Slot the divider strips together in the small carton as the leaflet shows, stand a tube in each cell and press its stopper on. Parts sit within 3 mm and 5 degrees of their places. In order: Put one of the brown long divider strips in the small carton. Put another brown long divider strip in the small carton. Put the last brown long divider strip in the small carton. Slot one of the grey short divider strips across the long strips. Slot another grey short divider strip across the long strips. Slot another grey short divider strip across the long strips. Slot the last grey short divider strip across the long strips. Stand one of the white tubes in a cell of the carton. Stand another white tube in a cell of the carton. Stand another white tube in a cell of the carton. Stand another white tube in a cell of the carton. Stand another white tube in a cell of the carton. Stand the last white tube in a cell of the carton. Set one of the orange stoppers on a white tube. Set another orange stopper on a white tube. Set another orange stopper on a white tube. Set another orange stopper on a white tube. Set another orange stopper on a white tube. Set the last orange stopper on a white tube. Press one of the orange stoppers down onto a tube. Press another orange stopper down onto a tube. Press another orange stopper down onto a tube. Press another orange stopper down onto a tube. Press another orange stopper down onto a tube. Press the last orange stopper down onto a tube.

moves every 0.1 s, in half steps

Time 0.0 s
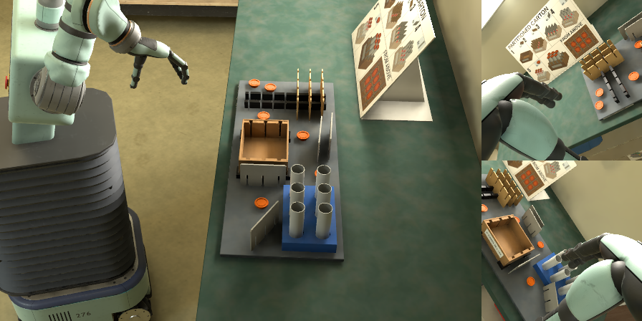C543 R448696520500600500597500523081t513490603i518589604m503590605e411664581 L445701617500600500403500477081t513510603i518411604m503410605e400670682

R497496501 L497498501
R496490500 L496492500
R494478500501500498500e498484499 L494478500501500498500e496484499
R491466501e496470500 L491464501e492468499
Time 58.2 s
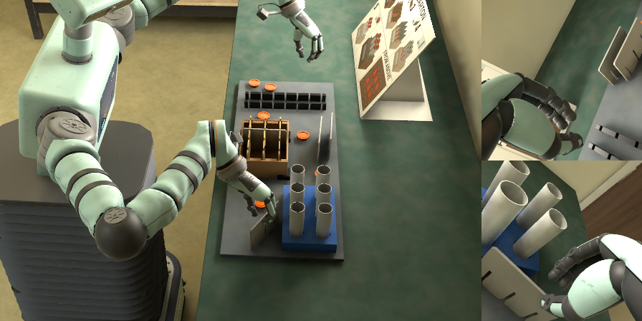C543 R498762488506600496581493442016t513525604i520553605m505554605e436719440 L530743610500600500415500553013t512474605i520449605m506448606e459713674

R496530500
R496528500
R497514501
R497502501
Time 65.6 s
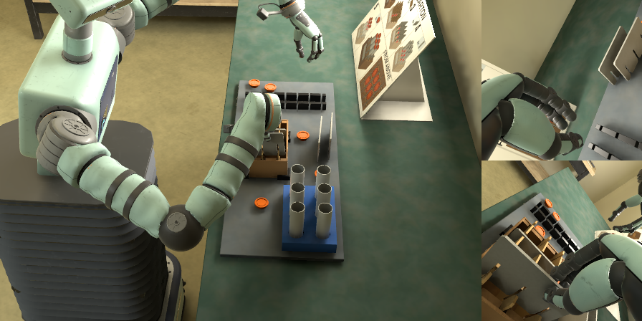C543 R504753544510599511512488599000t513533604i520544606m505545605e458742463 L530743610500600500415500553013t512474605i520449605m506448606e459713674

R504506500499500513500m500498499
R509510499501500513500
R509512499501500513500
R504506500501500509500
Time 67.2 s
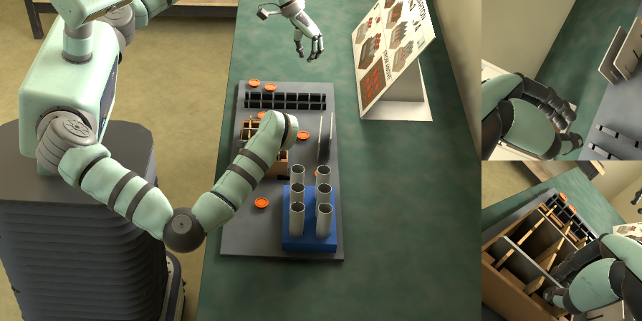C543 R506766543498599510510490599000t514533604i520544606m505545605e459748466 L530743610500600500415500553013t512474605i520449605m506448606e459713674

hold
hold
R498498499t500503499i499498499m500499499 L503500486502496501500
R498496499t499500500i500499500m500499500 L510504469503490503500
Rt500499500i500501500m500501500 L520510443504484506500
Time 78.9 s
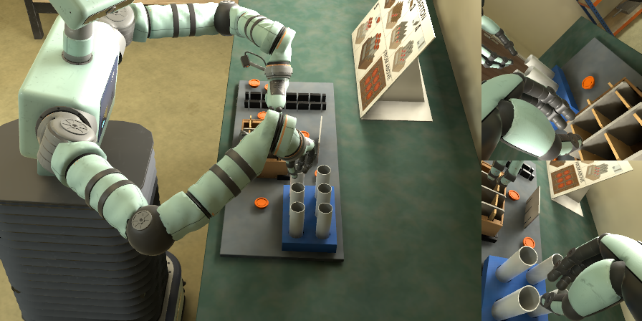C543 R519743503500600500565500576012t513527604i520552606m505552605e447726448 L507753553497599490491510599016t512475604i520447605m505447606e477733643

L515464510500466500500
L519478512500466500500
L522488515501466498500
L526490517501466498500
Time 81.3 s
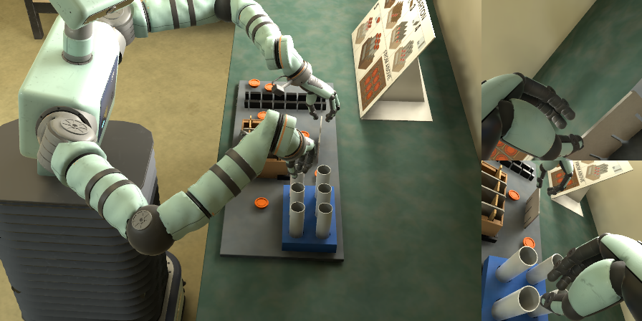C543 R519743503500600500565500576012t513527604i520552606m505552605e447726448 L538759568508600499401508514017t512475605i520446605m505446606e479721640

L497512503
L497528503499500502500
L497534501
L496530500502500501500
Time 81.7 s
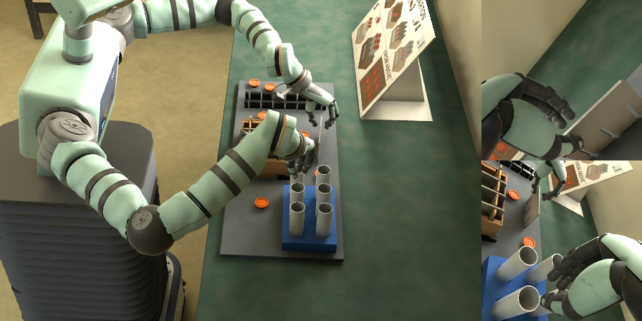C543 R519743503500600500565500576012t513527604i520552606m505552605e447726448 L537765568507600498401507514017t512475605i520446605m505446606e479724640

L495516502
hold
hold
hold
Lt501494500i500504500m500506500
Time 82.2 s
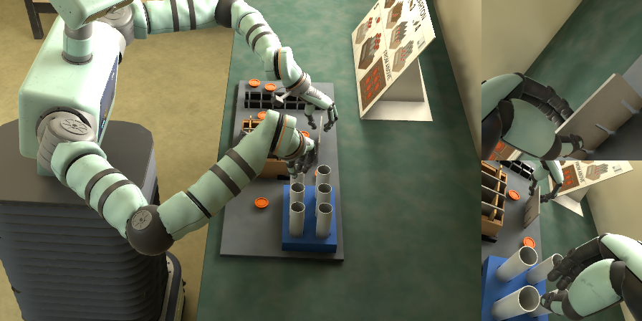C543 R519743503500600500565500576012t513527604i520552606m505552605e447726448 L537767568507600499401507514016t512475605i520446605m505446606e479726640

hold
Lt500494500i500504500m500506500
Lt500495500i500505500m500506499
Lt500495500m500506500
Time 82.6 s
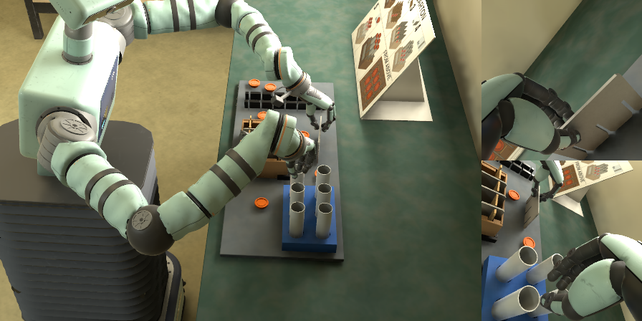C543 R519743503500600500565500576012t513527604i520552606m505552605e447726448 L537767568507600499401507514003t513468605i520452605m505454605e479726640

Lt500495500i500505500m500505500
L499488502500502500500t500499500i500505500m500501500
L499474502500508500500t500495498i499501499m500502498e499486502
L495458502498516499500t501490496i499502498m500504497e496480509
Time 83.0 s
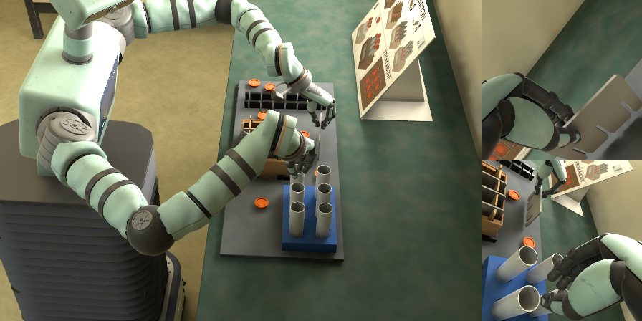C543 R519743503500600500565500576012t513527604i520552606m505552605e447726448 L537764568507600499402507519000t513468605i520454605m505456606e478724640

L490446503498528499500t501489496
L488444504500534500500i499503499m499505498
L483448504500536500500t501492497i499504499
L479454505500536500500
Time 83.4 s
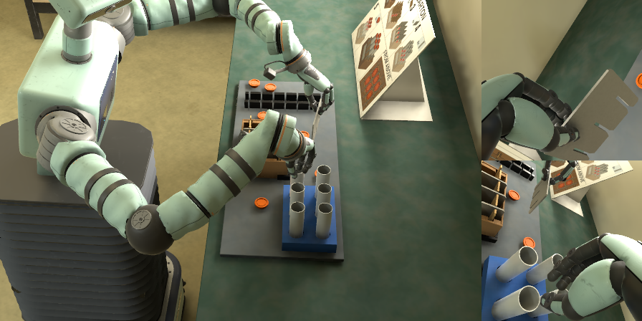C543 R519743503500600500565500576012t513527604i520552606m505552605e447726448 L535754568507600497409507540000t513466604i520453605m505456606e477720645

L477462504500536500500
L477470504499536502500
L474474505499536502500
L472478506500536500500
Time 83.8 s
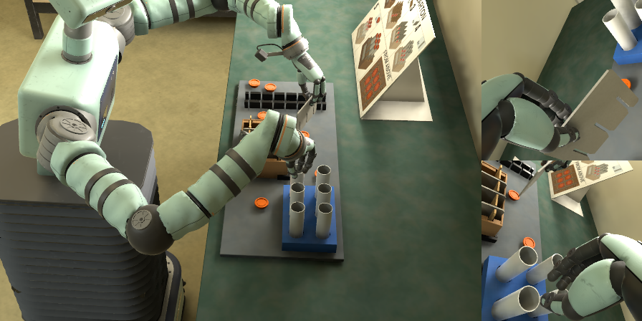C543 R519743503500600500565500576012t513527604i520552606m505552605e447726448 L529746569505600496426507567000t513467604i520454605m505456605e475719650

L468480505500536500500
L468482505499536502500
L466484506499536502500
L464486505500536500500
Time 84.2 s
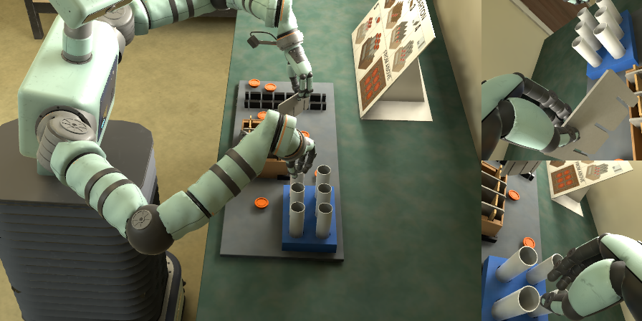C543 R519743503500600500565500576012t513527604i520552606m505552605e447726448 L523744570504600494444507583000t513467604i520454605m505456605e474720654

L464486505500536500500
L466490506499536502500
L468492505499536502500
L471492504499536502500
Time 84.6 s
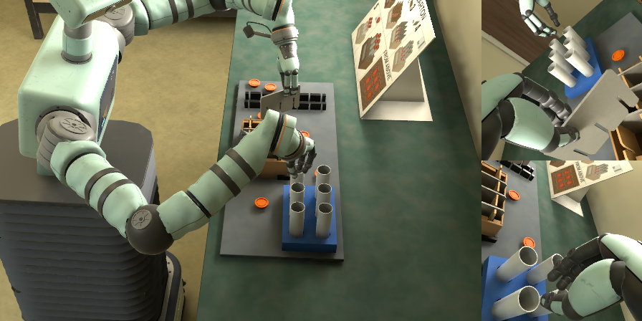C543 R519743503500600500565500576012t513527604i520552606m505552605e447726448 L515741571502600493473507596000t513467604i520454605m505456605e473722655

L473494504500538500500t500491498
L471498504500536500500
L468504505500532500500
L473512504500528500500
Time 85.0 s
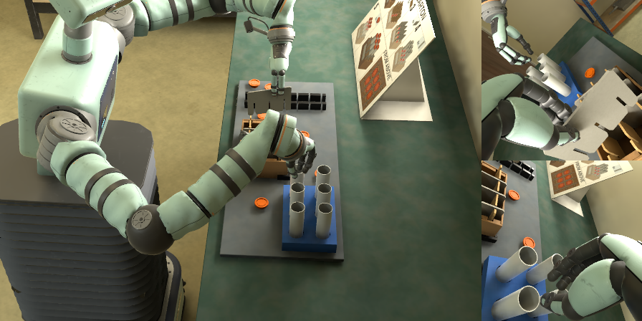C543 R519743503500600500565500576012t513527604i520552606m505552605e447726448 L509742572501600492499508600000t513466605i520454605m505456606e473725655

L482524502501520503500
L491524501501510503500
hold
hold
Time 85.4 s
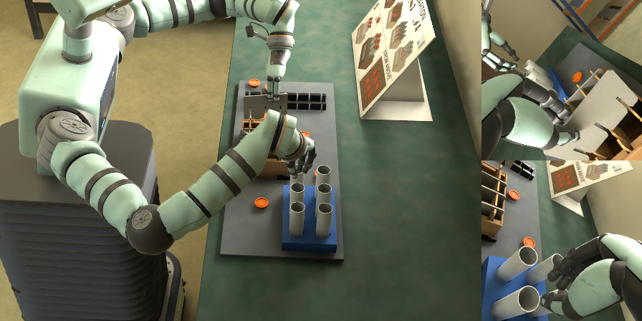C543 R519743503500600500565500576012t513527604i520552606m505552605e447726448 L508746572499600493506507600000t513466605i520454605m505456606e473728655

hold
L497496501501508498500
L499496502501516498500
L499498502500520500500
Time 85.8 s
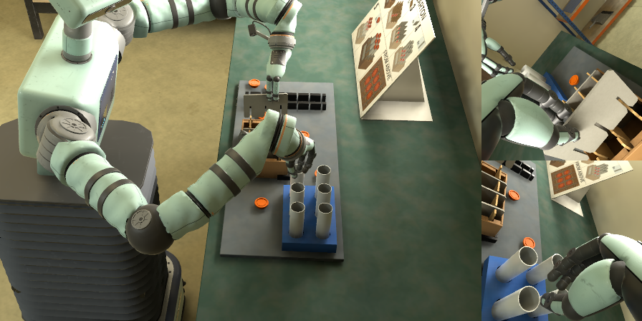C543 R519743503500600500565500576012t513527604i520552606m505552605e447726448 L508746572499600493514507599000t513466605i520454605m505456606e474728654

L497498501501518498500
L496502500500510494500
L493508502499504491500
L490510503500500489500
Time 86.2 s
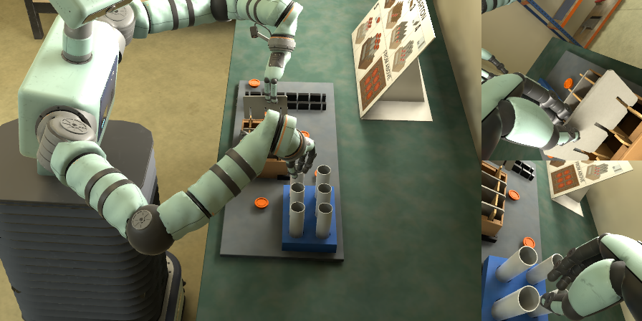C543 R519743503500600500565500576012t513527604i520552606m505552605e447726448 L507748572502600493521506598000t513466605i520454605m505456606e474729653

L493510502500500489500
L493510502499500491500
L493510502500500494500
L496512500500500496500
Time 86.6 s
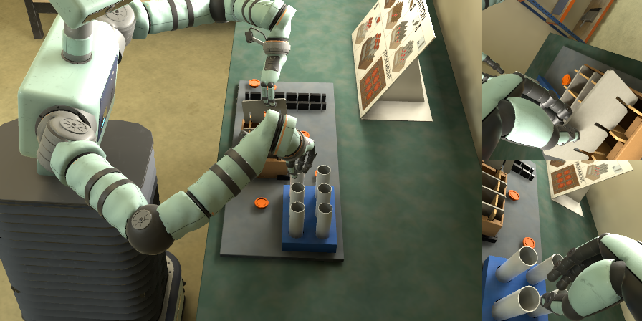C543 R519743503500600500565500576012t513527604i520552606m505552605e447726448 L506751572510599493521505598000t513466605i520454605m505456606e473731655

L497514501t499491497
L493510502
L490504503
L496504500500500506500
